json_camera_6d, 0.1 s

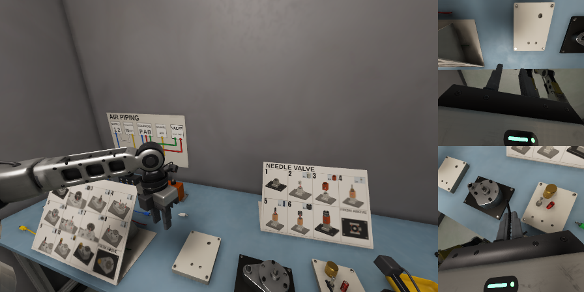R 275 353 332, -25 49 83, 94 -10 34, 4. L -168 222 431, 0 94 33, 87 16 -47, 35. Base. Camera 563, 0 -94 -33
{"right": {"position": [0.275, 0.353, 0.332], "rotation": [-0.246, -0.864, 0.439, 0.937, -0.096, 0.335], "gripper": 0.004}, "left": {"position": [-0.168, 0.222, 0.431], "rotation": [0.494, -0.287, 0.821, 0.869, 0.158, -0.468], "gripper": 0.035}, "base": [0.000, 0.000, 0.000]}

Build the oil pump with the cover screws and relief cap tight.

{"right": {"position": [0.289, 0.372, 0.307], "rotation": [-0.641, -0.684, 0.349, 0.753, -0.470, 0.461], "gripper": 0.000}, "left": {"position": [-0.168, 0.221, 0.431], "rotation": [0.494, -0.287, 0.820, 0.869, 0.158, -0.468], "gripper": 0.035}, "base": [0.000, 0.000, 0.000]}
